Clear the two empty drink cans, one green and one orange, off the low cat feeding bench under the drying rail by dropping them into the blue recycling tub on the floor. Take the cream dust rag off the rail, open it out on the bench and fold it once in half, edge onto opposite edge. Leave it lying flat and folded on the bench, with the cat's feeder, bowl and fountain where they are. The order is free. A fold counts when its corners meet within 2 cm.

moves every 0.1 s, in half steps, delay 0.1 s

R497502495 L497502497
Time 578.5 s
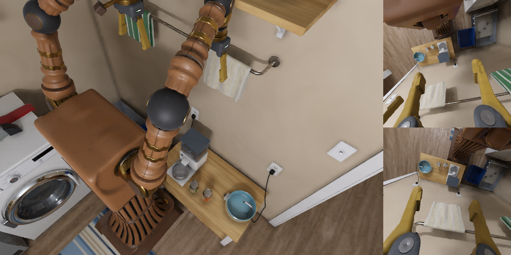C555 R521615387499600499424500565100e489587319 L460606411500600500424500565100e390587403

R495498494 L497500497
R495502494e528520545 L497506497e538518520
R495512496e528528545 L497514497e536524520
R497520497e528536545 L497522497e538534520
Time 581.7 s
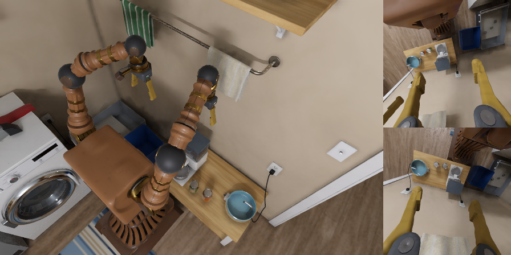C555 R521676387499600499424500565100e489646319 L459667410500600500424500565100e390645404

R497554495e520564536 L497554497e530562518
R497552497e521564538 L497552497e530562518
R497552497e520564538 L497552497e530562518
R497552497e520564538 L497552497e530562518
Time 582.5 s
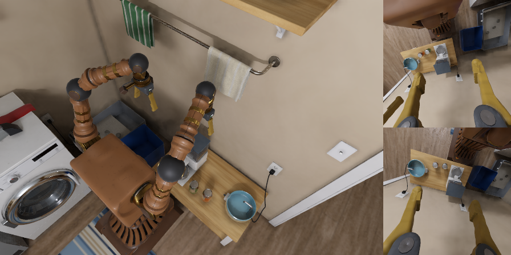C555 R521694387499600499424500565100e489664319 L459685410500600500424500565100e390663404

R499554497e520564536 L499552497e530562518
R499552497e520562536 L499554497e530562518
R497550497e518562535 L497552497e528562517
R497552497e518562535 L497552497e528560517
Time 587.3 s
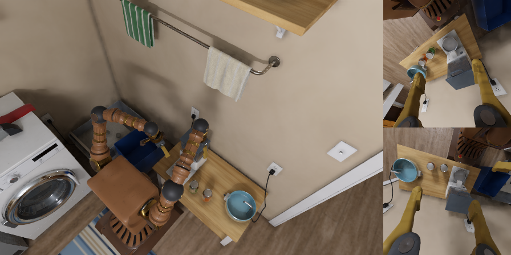C555 R521749387499600499424500565100e490721321 L476775401525597504452509587100e390726421

L558624462507536473500
L558624464507538473500
L558624464507538473500
L558624462507538473500e576528505
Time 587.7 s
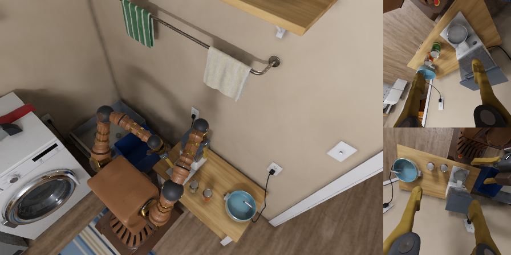C555 R521749387499600499424500565100e490721321 L487796395540592501473510596100e395728424

L556624461508536473500e585526491
L554620463508536475500
L543598470507530479500
L531574476503522484500
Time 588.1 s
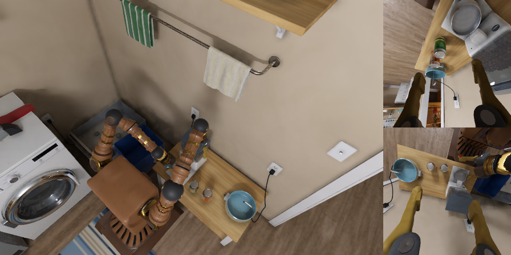C555 R521749387499600499424500565100e490721321 L496817389552585496495508600100e407730421

L523554482502516488500
L520546483504514489500
L519546485504512489500e550512447
L517550485505514491500e555532499
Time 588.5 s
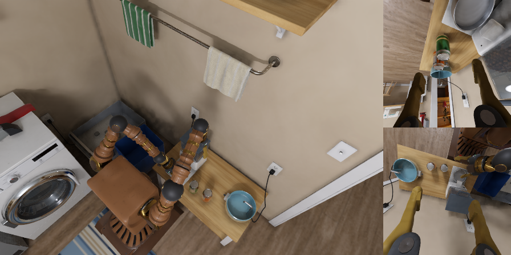C555 R521749387499600499424500565100e490721321 L501827386557581491506507600100e415730410

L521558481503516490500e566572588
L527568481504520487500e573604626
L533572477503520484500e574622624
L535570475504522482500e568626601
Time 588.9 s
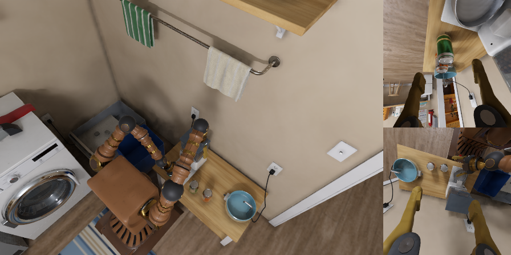C555 R521749387499600499424500565100e490721321 L505836384561578487516504599100e424738416

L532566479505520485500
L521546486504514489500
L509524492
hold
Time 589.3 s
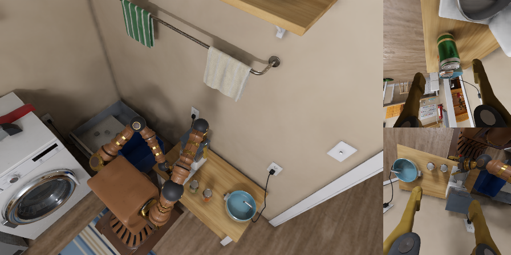C555 R521749387499600499424500565100e490721321 L510847380565574482526500597100e433755429

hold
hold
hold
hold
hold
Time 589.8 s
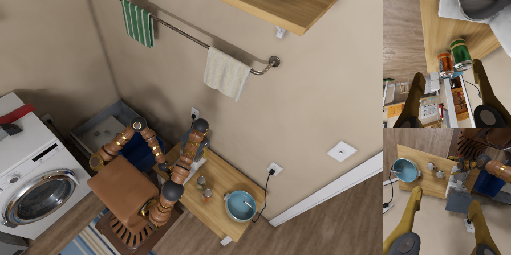C555 R521749387499600499424500565100e490721321 L510847380566573482526500596100e434757430

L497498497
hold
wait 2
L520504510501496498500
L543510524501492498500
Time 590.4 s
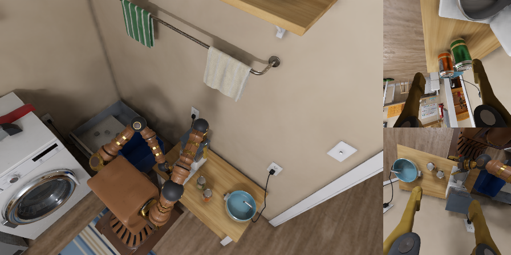C555 R521749387499600499424500565100e490721321 L510847380566573482526500596100e434757430

L566520536499488497500
L577526535499486497500
L578536525e544552480
L572546510501494498500e548560475
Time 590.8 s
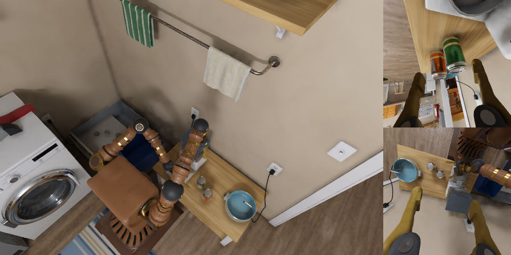C555 R521749387499600499424500565100e490721321 L519849385567572485521500598100e437761429

L565554500e547576484
L559558492501498498500e544590493
L552556489e539592498
L543550489e530584499
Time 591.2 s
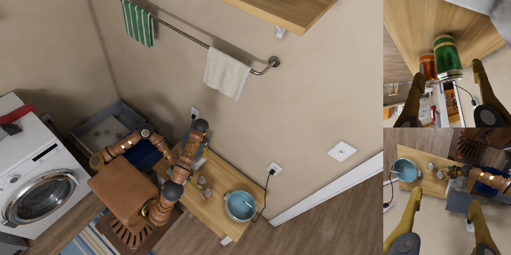C555 R521749387499600499424500565100e490722321 L530857386568572487519500598100e444771426

L528532492
hold
hold
L498500499501500498463
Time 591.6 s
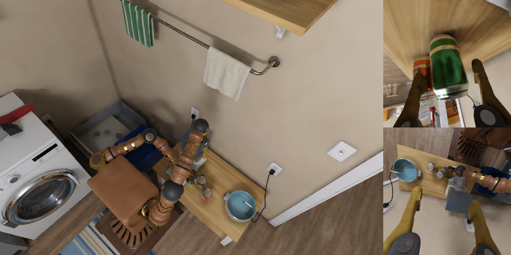C555 R521749387499600499424500565100e490721321 L538865385568572487518500598100e448780425

hold
L496500499500500500500
hold
hold
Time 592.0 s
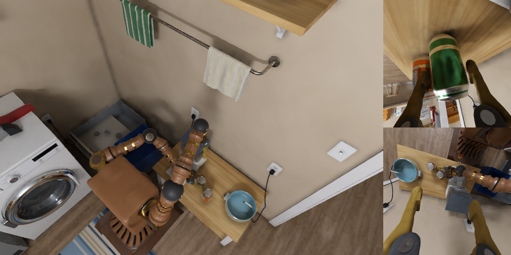C555 R521749387499600499424500565100e490721321 L538865385569571487518500598070e448781426

hold
L494496500
L483478501e490500518
L469454505e478484531
L454430506e466458535
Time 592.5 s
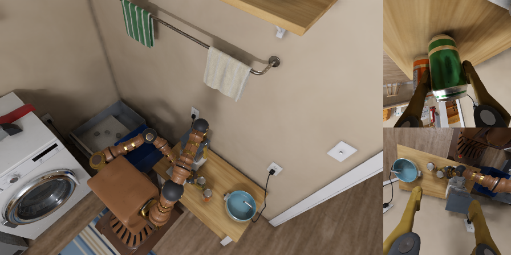C555 R521749387499600499424500565100e490721321 L537864385569572487518500598065e448780427

L443414509e456436532
L434408510499496502500
L422412513501492504500
L408424519499486508500e438410512
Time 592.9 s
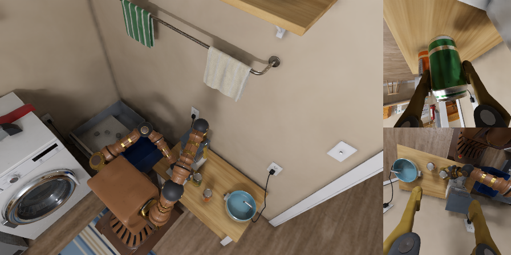C555 R521749387499600499424500565100e490721321 L529851387569571488517500598065e440771433

L392436524500480513500
L378452533501474517500
L370468540500468519500
L368482552500466519500
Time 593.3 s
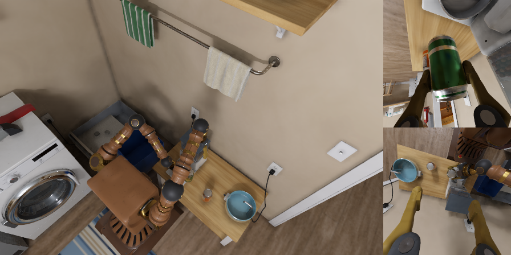C555 R521749387499600499424500565100e490721321 L513839391566575495507501600065e429755435

L371490564498464518500
L377496576498466518500
L382500586497466516500
L388504595498468514500
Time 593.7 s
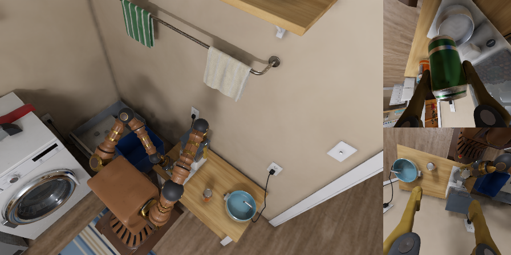C555 R521749387499600499424500565100e490722321 L491836401558581506488501599065e415746438

L393506600498470512500
L398510604497470510500e397514553
L403510606497472510500e393522552
L405512608497472510500
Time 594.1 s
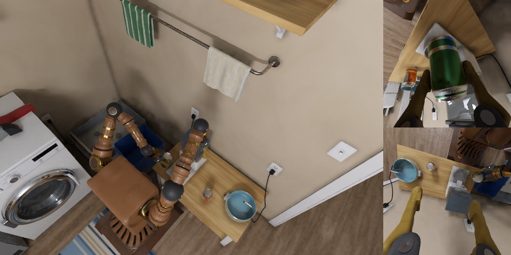C555 R521749387499600499424500565100e490721321 L474837418551585514471502596065e397744445

L405512608497472510500
L405512608498472508500
L405512608498472508500e387542525
L405514608498472508500e387556525
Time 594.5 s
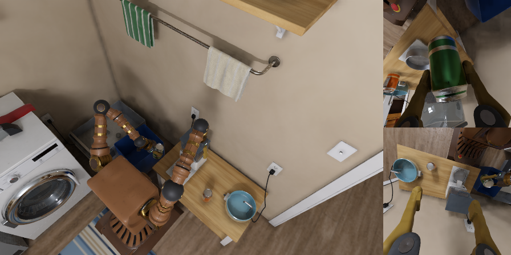C555 R521749387499600499424500565100e490721321 L458839436545587520456502590065e376748451

L405518608498472508500e393562521
L403528606498472508500e405564514
L404540604498474508500e417564509
L406554598498474508500e432566508
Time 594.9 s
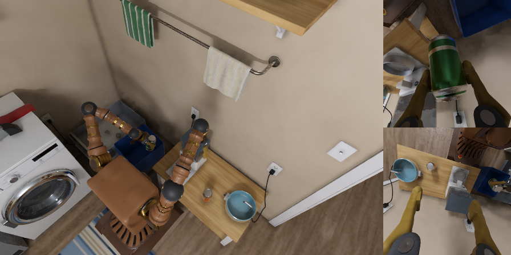C555 R521749387499600499424500565100e490721321 L445841452540589524445502583065e355757454

L409564595498476508500e445566508
L413578588500478506500
L416588580500480506500
L419600569501482504500
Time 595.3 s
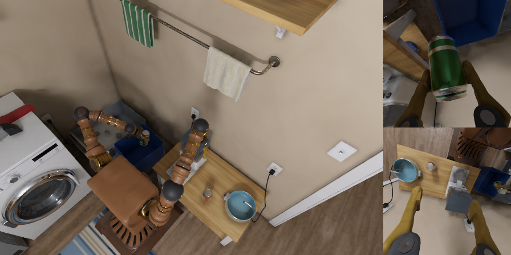C555 R521749387499600499424500565100e490722321 L429851470532591527433502574065e341770454

L424608562501484504500
L431616552501486503500
L437622545501488503500
L441626540500488500500
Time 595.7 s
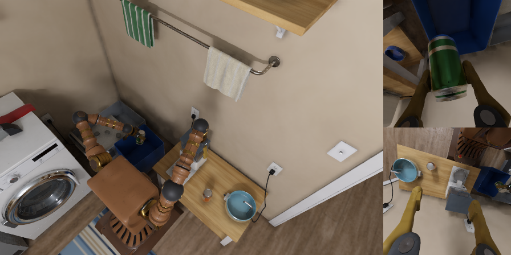C555 R521749387499600499424500565100e490722321 L418869481528591530426501567065e335781455

L444628537500490500500
L445628535500490500500
L447626534502492501500
L447624534502492501500
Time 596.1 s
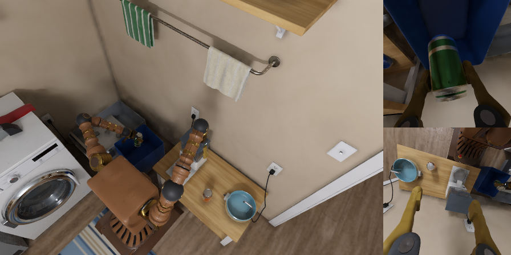C555 R521749387499600499424500565100e490722321 L409891488526591531422501563065e338790458

L450620530500492500500
L456606526500494500500
L466586521500494500500
L477554512
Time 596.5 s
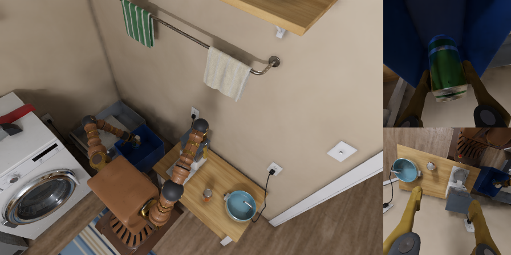C555 R521749387499600499424500565100e490722321 L402909494524591533419500559065e343800461

hold
hold
hold
hold
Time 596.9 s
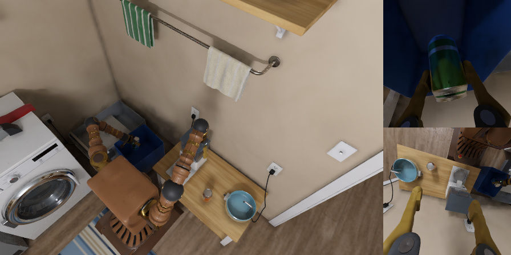C555 R521749387499600499424500565100e490722321 L398918496524591533418500558065e344804462

L499500497500500500535
hold
hold
hold
hold
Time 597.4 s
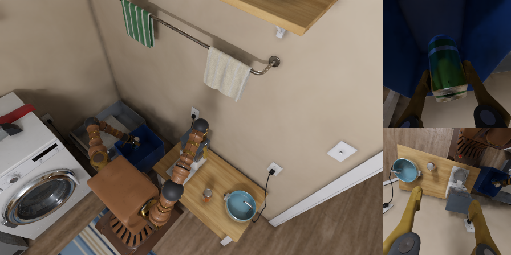C555 R521749387499600499424500565100e490722321 L398918496524591533418500558065e344804462

hold
hold
hold
hold
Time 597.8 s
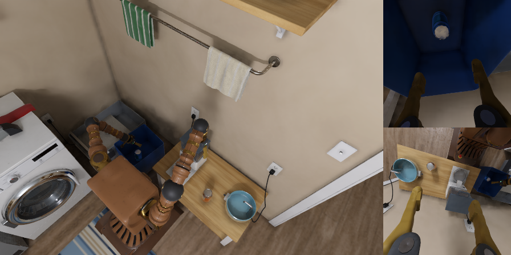C555 R521749387499600499424500565100e490722321 L398918496524591533418500558100e344804462

hold
L504484495500502500500
L515460486
L528430477500506500500
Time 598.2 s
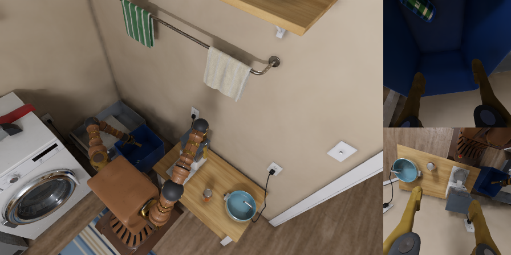C555 R521749387499600499424500565100e490722321 L399918496524591533418500558100e344804462

L537404468500506500500
L546388462500508500500
L549380459500510500500e501436496
L549376457500510500500
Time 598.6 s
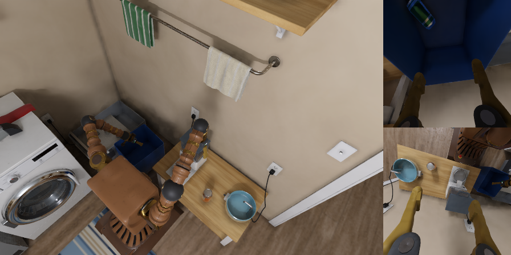C555 R521749387499600499424500565100e490722321 L405904491525591532420500561100e340797460

L549374457500510500500
L550376455500510500500
L553378452500512500500
L557384447500512500500
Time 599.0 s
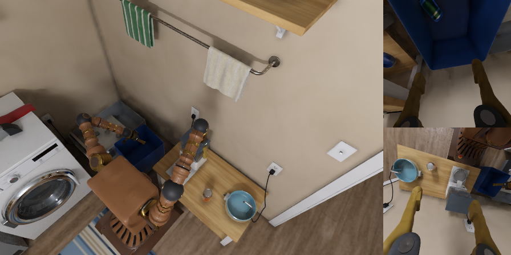C555 R521749387499600499424500565100e490722321 L414883484528591531424501565100e337787457

L563388440501514498500
L569398434503518497500
L574408425504520495500
L581420417502522492500
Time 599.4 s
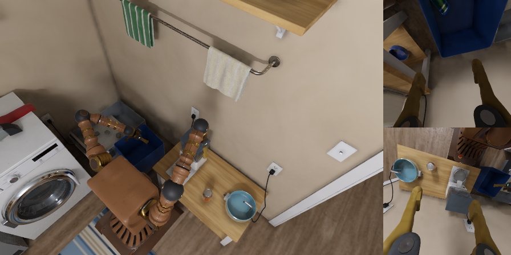C555 R521749387499600499424500565100e490722321 L423867477530591530429501570100e340777456

L585432412502524492500
L588444406503526490500
L592456401504528489500
L594466396504530487500
